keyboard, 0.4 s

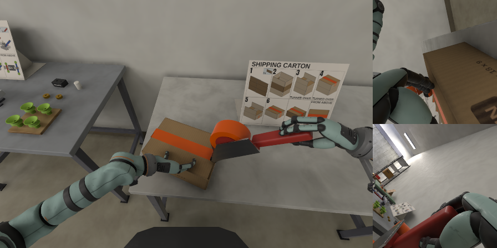R 233 299 215, -69 64 34, -58 -77 26, 16, tips 13 25 104, 18 53 105, 3 54 106. L -24 507 267, 35 56 75, -92 5 39, 81, tips 11 12 103, 16 -88 104, 3 -90 105. Base. Head 0 45. Camera 619, 0 77 64, 100 0 0

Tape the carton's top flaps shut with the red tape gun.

R> d2 f1 s1 j1 x15 index -1 -1 -1 L> x8 thumb 2 -1 0 index 1 4 1
